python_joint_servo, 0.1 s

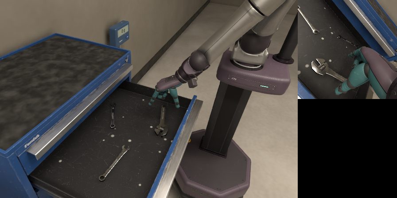R joints -4 40 -45 132 -7 -11 53, 342 -272 100, 0 0 -100, 31 -95 0, 71, tips 15 -12 123, 16 103 125, 6 44 75, -10 39 68, -22 39 60. Torso joints 681. Camera 1016 -75 659, -74 -29 -61, -40 92 5
arm.servo_j([-0.076, 0.703, -0.784, 2.296, -0.124, -0.185, 0.932])
arm.gripper.move(0.071)
arm.move_thumb(0.015, -0.012, 0.123)
arm.move_index(0.016, 0.103, 0.125)
arm.move_middle(0.006, 0.044, 0.075)
arm.move_ring(-0.010, 0.039, 0.068)
arm.move_little(-0.022, 0.039, 0.060)
torso.move(0.681)

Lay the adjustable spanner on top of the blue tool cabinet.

arm.servo_j([-0.068, 0.729, -0.770, 2.295, -0.116, -0.206, 0.940])
arm.gripper.move(0.052)
arm.move_thumb(0.015, 0.003, 0.124)
arm.move_index(0.015, 0.091, 0.126)
arm.move_middle(0.006, 0.044, 0.074)
arm.move_ring(-0.010, 0.040, 0.067)
